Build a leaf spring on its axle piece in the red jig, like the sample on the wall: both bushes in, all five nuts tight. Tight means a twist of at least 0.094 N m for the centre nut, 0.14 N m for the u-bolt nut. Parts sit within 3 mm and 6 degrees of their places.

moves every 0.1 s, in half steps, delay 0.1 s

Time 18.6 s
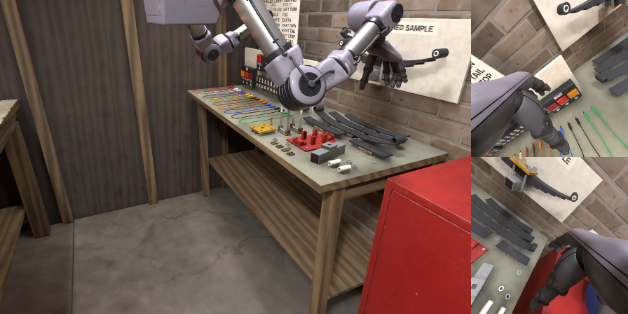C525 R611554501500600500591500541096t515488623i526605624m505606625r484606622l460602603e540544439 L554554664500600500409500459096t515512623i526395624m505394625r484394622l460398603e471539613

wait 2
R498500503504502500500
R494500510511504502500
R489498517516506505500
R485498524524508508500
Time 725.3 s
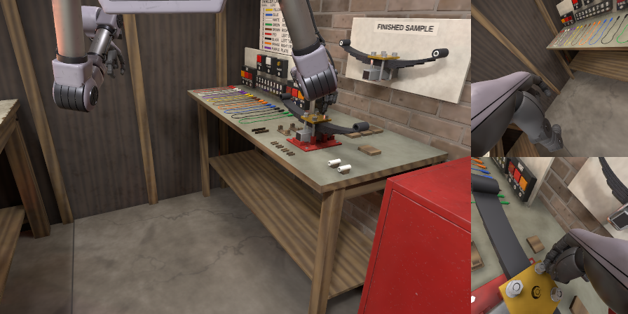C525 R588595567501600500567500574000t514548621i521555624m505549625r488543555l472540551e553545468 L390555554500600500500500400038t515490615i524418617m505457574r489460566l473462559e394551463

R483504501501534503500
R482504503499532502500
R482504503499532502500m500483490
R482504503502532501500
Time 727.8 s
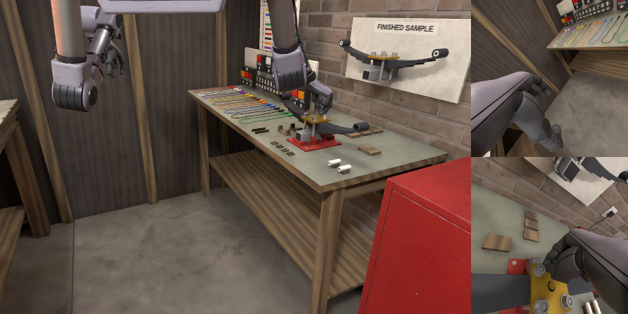C525 R587594565501600499600499493000t515550620i521554625m505550624r488543555l472540551e540544488 L389555554500600500500500400038t515490615i524418617m505457574r489460566l473462559e394551463

R500500500
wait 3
Rt504520489m500486492
Rt503510495i499492496m500494495r500499503l500499502
Rt501491502i500504500m500508500r500498507l501497505
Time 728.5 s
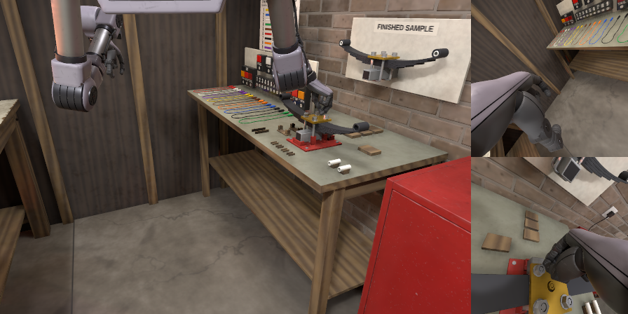C525 R587594565501600499600499493000t515549620i521554625m505549624r488542556l472540551e541544487 L389555554500600500500500400038t515490615i524418617m505457574r489460566l473462559e394551463

Rt500479504i501512501m500513501l500499505
Rt500478504m500514501r500499506l500499505
Rt500478505m500511502r500499505l500500505
Rt501481503m500506501
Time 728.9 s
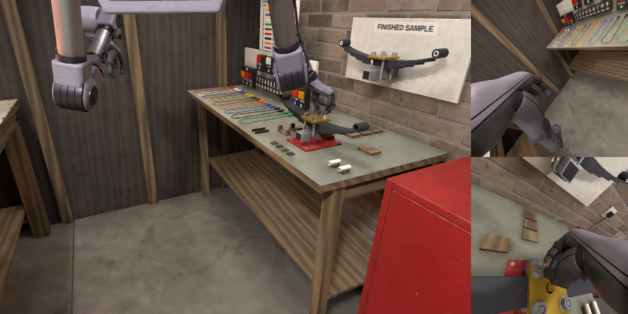C525 R588594564501600499600499493013t513537622i522565625m505564625r489540564l473538557e541544487 L389555554500600500500500400038t515490615i524418617m505457574r489460566l473462559e394551463

Rt502483503r500500502
Rt503481503
hold
Rt500502500
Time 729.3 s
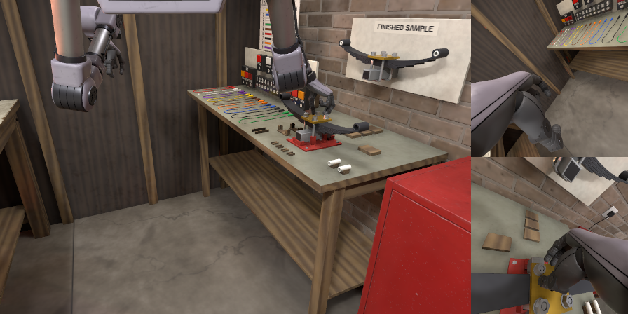C525 R587595565501600499600499493033t516519625i522566626m505567626r489540566l473538560e541544488 L389555554500600500500500400038t515490615i524418617m505457574r489460566l473462559e394551463

R500500500t499508500
Rt499508499
hold
hold
